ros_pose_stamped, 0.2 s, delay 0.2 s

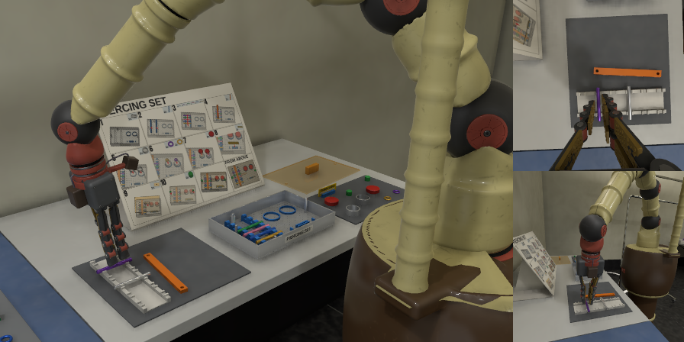R 511 424 48, 2 -17 -99, -99 -13 1, 14. Base. Camera -428 726 605, 77 -52 -37, -56 -83 2
pose: {position: {x: 0.5115, y: 0.4243, z: 0.0478}, orientation: {x: 0.750, y: -0.656, z: 0.062, w: 0.058}}
gripper: {position: 0.0141}
base: {forward: 0.0000, left: 0.0000, turn_left: 0.000}

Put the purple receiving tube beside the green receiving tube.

pose: {position: {x: 0.5118, y: 0.4248, z: 0.0305}, orientation: {x: 0.750, y: -0.656, z: 0.062, w: 0.058}}
